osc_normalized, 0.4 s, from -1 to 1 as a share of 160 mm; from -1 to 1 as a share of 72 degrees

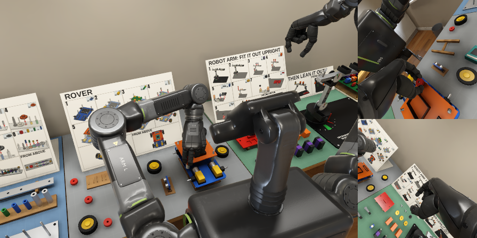R 461 -351 409, 0 0 -100, 91 42 0, 17, tips 15 24 124, 15 69 126, 6 44 74, -10 40 66, -21 40 59. L 381 44 104, 0 0 -100, 94 -35 0, 17, tips 15 -29 124, 24 -61 125, 6 -62 125, -10 -43 56, -22 -42 51. Base. Camera -156 249 758, 73 -23 -64, -30 -95 0

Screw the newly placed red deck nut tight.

[0.001, 0.000, 0.000, 0.000, 0.000, 0.000, 0.63, 0.000, 0.000, 0.000, 0.000, 0.000, 0.000, 0.000, 0.000, 0.000, 0.000, 0.000, 0.000, 0.000, 0.000, 0.000, 0.002, 0.004, 0.000, 0.002, 0.001, -0.155, 0.94, 0.001, 0.024, 0.011, 0.001, -0.003, 0.007, 0.001, -0.004, 0.006, 0.000, 0.000, 0.000, 0.000, 0.000, 0.000, 0.000, 0.000, 0.000]
